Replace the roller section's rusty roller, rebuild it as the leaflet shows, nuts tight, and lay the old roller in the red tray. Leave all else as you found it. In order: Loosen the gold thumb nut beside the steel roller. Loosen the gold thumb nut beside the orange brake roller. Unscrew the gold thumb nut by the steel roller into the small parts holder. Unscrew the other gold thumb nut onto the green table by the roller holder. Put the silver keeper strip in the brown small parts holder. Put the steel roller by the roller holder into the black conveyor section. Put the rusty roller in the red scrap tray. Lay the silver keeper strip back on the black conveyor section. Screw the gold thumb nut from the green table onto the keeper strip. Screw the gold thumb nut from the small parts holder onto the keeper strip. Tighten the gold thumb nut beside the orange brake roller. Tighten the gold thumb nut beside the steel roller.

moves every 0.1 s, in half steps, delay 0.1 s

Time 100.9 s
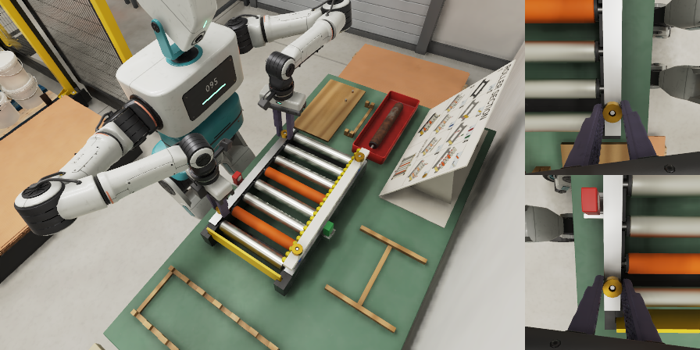C555 R450703365500600500572500431027e386625327 L498703432500600500411500546025e542640493

hold
hold
R500500500500494500500 L500500500500494500500
R500500500500456500500 L500500500500456500500
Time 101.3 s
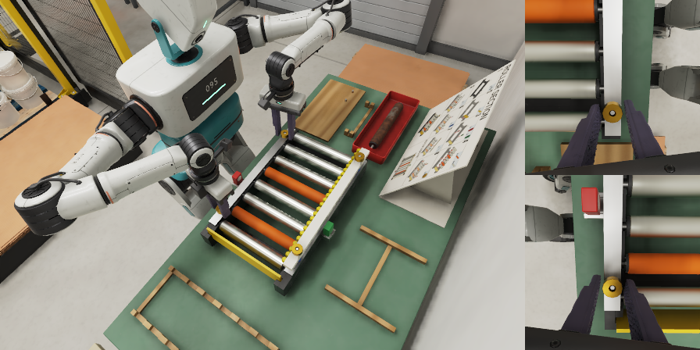C555 R450703365500600500573500431035e386625327 L498703432500600500411500546034e542640493

R500500500500418500500 L500500500500416500500e497486500
R500500500500402500500 L500500500500400500500
R500500500500398500500 L500500500500396500500
R500500500500398500500e500506497 L500500500501396501500e497484503
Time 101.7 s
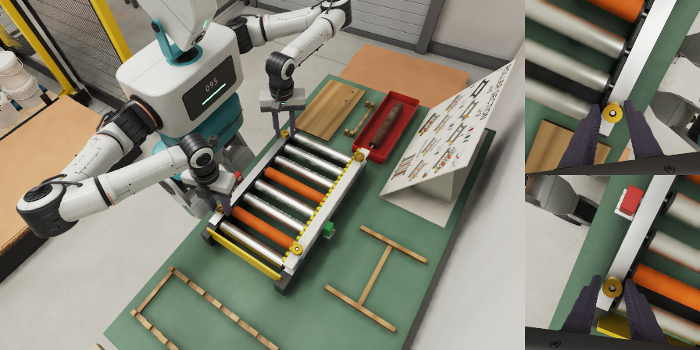C555 R450703365500600500597500476035e386627327 L498703432501600500400501494034e542638493

R500500500500398500500 L500500500499396501500
R500500500500398500500 L500500500500396500500
R500500500500398500500e499508499 L500500500500396500500e499482501
R500500500500398500500 L500500500500398500500
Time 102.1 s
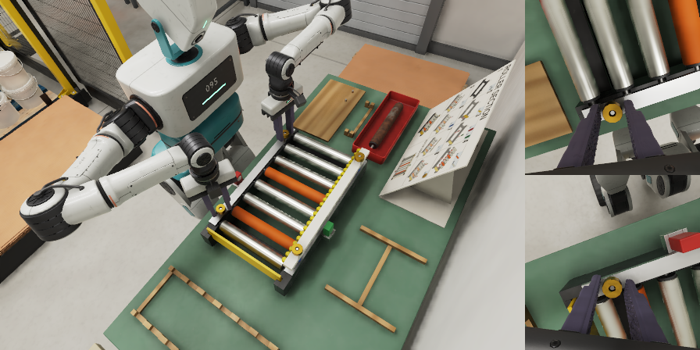C555 R450703365500600500585500552035e386629326 L498703432500600500435500424034e541635493

R500500500500398500500 L499498501500398500500
R500500500500398500500e499506499 L500500500499396501500e496482504
R500500500500398500500 L500500500500396500500
R500500500500398500500 L500500500500396500500
